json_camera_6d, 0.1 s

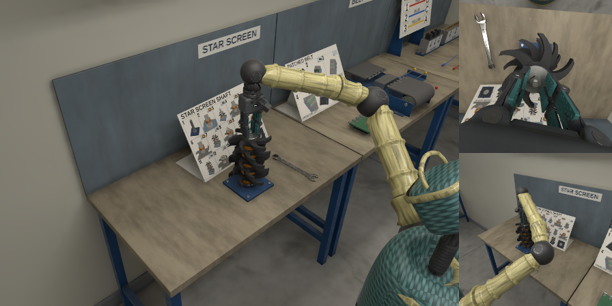R 76 -86 1441, -1 80 60, -88 28 -39, 31. Base. Camera 1062, 0 -80 -60
{"arm": {"position": [0.076, -0.086, 1.441], "rotation": [0.479, 0.528, -0.702, -0.878, 0.279, -0.389], "gripper": 0.031}, "base": [0.000, 0.000, 0.000]}

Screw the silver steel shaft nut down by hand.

{"arm": {"position": [0.077, -0.085, 1.440], "rotation": [0.820, 0.341, -0.459, -0.572, 0.489, -0.659], "gripper": 0.031}, "base": [0.000, 0.000, 0.000]}
